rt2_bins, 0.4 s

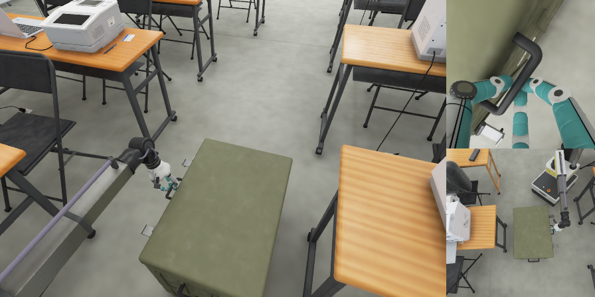R 714 491 455, 20 -20 -96, -68 68 -28, 7, tips 0 -20 146, 7 4 147, -6 3 147. Camera 690 -159 1352, 27 62 -74, 90 -43 -4

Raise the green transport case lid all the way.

0 128 128 128 128 128 128 192 128 150 115 103 114 103 153 114 102
